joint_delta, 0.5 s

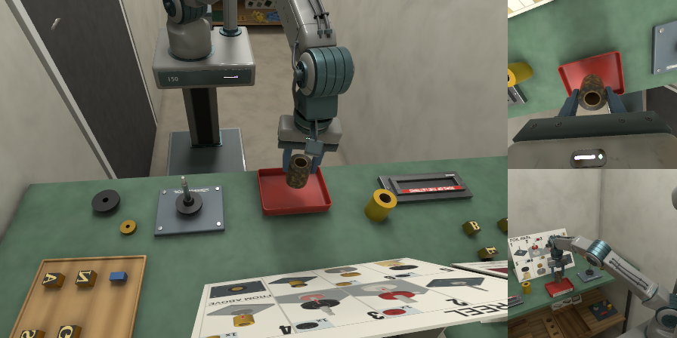R joints -37 56 -34 59 29 73 17, 678 243 108, 0 0 -100, -18 -98 0, 49. Torso joints 514. Camera 1046 75 562, -63 12 -77, 13 99 4

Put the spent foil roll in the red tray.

R503526515525507450492493
